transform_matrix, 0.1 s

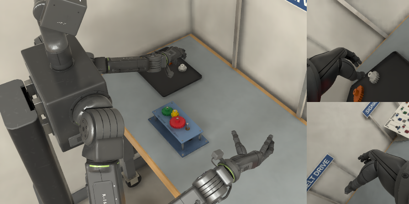R 442 -365 384, 63 78 1, 77 -63 -7, 81, tips 13 -10 103, 18 89 104, 3 89 105, -11 90 102, -24 88 86. L 626 366 78, 45 33 -83, -84 -17 -52, 22, tips 13 -22 105, 20 -57 106, 6 -57 105, -9 -34 56, -18 -33 49. Base. Camera -86 -937 1275, 28 66 -70, 88 -46 -8
right matrix: 0.045 0.774 0.631 0.442 -0.054 -0.629 0.776 -0.365 0.998 -0.069 0.014 0.384; gripper: 0.081; thumb: 0.013 -0.010 0.103; index: 0.018 0.089 0.104; middle: 0.003 0.089 0.105; ring: -0.011 0.090 0.102; little: -0.024 0.088 0.086
left matrix: 0.312 -0.837 0.449 0.626 -0.930 -0.172 0.326 0.366 -0.196 -0.519 -0.832 0.078; gripper: 0.022; thumb: 0.013 -0.022 0.105; index: 0.020 -0.057 0.106; middle: 0.006 -0.057 0.105; ring: -0.009 -0.034 0.056; little: -0.018 -0.033 0.049
base: 0.000 0.000 0.000

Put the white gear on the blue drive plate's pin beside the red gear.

right matrix: 0.043 0.775 0.631 0.442 -0.054 -0.629 0.776 -0.365 0.998 -0.068 0.015 0.385
left matrix: 0.337 -0.826 0.451 0.630 -0.919 -0.186 0.346 0.371 -0.202 -0.531 -0.823 0.076; thumb: 0.012 -0.022 0.105; index: 0.020 -0.056 0.106
